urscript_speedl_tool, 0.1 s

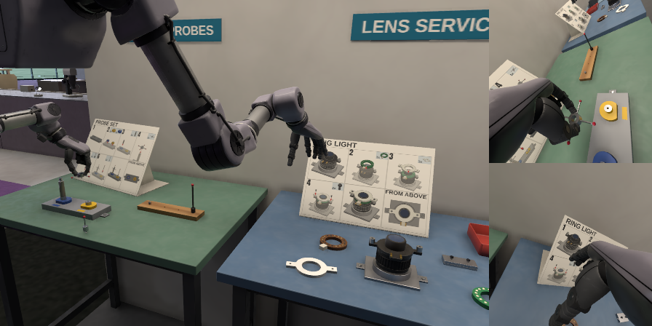R 189 279 1034, 0 100 7, 71 -5 70, 96, tips 15 -12 123, 26 105 124, 5 106 125, -16 106 122, -40 102 103. L -595 383 1167, 0 100 1, -94 0 -35, 8, tips 15 -31 124, 22 -62 125, 5 -45 63, -12 -43 56, -28 -40 51. Base. Camera 1399, 1 28 96, 100 -2 0

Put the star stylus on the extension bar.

speedl(in_tool([0.000, 0.000, 0.000, 0.00, 0.00, 0.00]), a=5) # right
rq_move(0) # right
set_thumb([0.000, 0.000, 0.000]) # right
set_index([0.000, 0.000, 0.000]) # right
set_middle([0.000, 0.000, 0.000]) # right
set_ring([0.000, 0.000, 0.000]) # right
set_little([0.000, 0.000, 0.000]) # right
speedl(in_tool([-0.038, 0.154, -0.046, 0.01, 0.03, -0.12]), a=5) # left
rq_move(255) # left
set_thumb([0.000, 0.000, 0.000]) # left
set_index([0.000, 0.000, 0.000]) # left
set_middle([0.000, 0.000, 0.000]) # left
set_ring([0.000, 0.000, 0.000]) # left
set_little([0.000, 0.000, 0.000]) # left
set_base([0.000, 0.000, 0.00])
